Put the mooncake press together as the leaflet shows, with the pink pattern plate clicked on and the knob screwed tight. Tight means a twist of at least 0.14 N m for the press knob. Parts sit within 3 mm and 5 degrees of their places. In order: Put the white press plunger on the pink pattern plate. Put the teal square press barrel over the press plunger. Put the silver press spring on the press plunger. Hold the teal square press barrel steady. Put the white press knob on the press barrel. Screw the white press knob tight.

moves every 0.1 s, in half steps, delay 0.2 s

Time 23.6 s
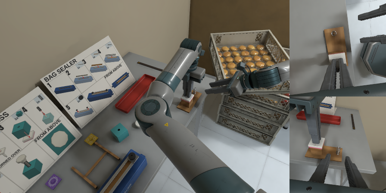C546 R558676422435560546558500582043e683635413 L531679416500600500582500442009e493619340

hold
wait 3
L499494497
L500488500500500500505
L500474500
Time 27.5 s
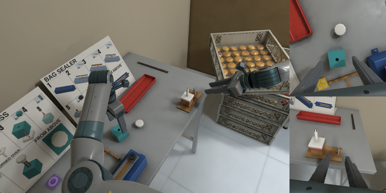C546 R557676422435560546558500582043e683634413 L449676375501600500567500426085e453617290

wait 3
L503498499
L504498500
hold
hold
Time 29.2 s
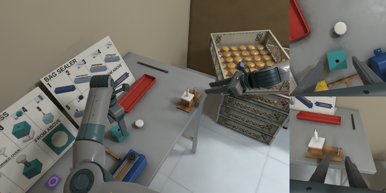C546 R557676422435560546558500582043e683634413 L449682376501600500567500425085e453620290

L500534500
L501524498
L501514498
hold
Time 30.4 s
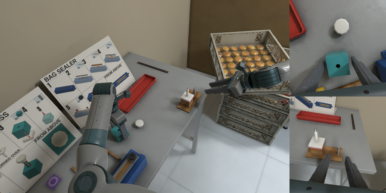C546 R557676422435560546558500582043e683634413 L448691376501600500566500425079e454624290

hold
L502498497500500500494
hold
L501498498500500500494
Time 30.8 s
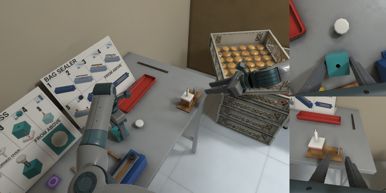C546 R557676422435560546558500582043e683634413 L448691376500600500566500425060e454624290

hold
L503496499500500500494
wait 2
L501498498
hold
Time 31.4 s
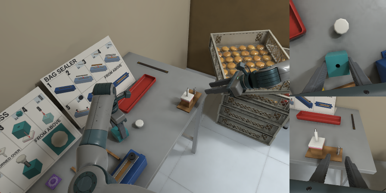C546 R557676422435560546558500582043e683634413 L448691376501600500566500425056e454624290

hold
L501494498
L501488498
L501478498
L503470499e501482506
L503460499
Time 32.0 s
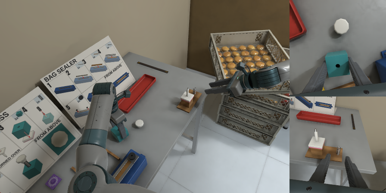C546 R557676422435560546558500582043e683634413 L448690376501600500566500425056e454624290

L503450499
L506438501
L511430505500498500500
L529430511499496502500
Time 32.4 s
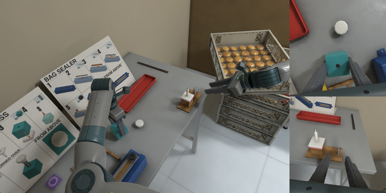C546 R557676422435560546558500582043e683634413 L448684376501600500566500425056e454621290

L545432518499494502500
L562444524499494502500
L574456529500494500500
L582466531500494500500e520482543
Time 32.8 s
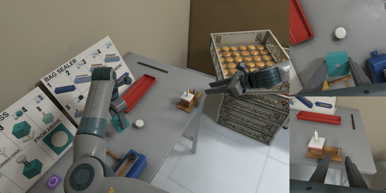C546 R557676422435560546558500582043e683634413 L453673378500600500568500427056e454616293

L584470535501494498500
L584470535500494500500
L583468533500492500500
L585470534
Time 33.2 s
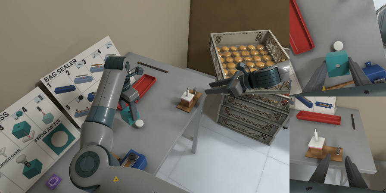C546 R557677422435560546558500582043e683634413 L465668384500600500571500429056e457613299

L585472534500494500500
L584472535501494498500
L581472536501492498500
L581472536
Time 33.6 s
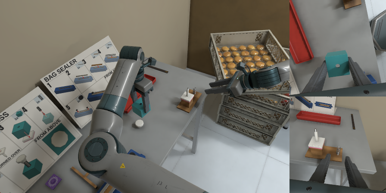C546 R557676422435560546558500582043e683634413 L478664389500600500573500432056e461611306

L581472536500494500500
L583472537500494500500e545482556
L582474539500492500500e549480558
L583476537e550482557
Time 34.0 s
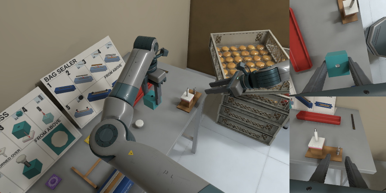C546 R557676422435560546558500582043e683634413 L491659396500600500576500434056e467610315

L585478538500494500500e552484553
L585482538503494499500
L585486538503492499500
L585488538501492498500
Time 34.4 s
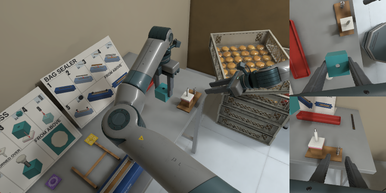C546 R558676422435560546558500582043e683634413 L504656402500600500578500437056e474606323

L586490536500492500500
L582494534
L577498531502496501500
L568500528
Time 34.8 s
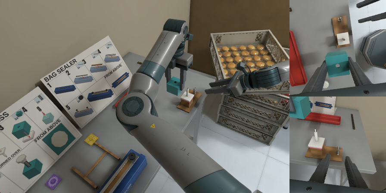C546 R558676422435560546558500582043e683634413 L518654409500600500581500441056e483605332

L556500523
L543504517
L532510513
L520512505
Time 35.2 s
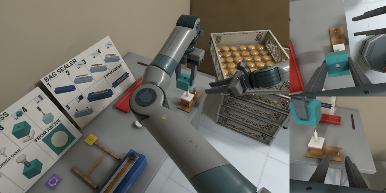C546 R558676422435560546558500582043e683634413 L528655414500600500581500442056e491605338

L509510501
L502506497
hold
hold
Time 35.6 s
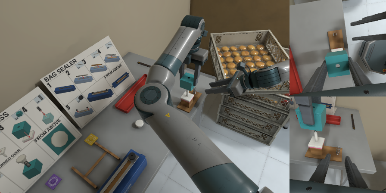C546 R558676422435560546558500582043e683634413 L532656416500600500581500442056e494606341

L499498497
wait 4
L498498496
L496498495
hold
hold
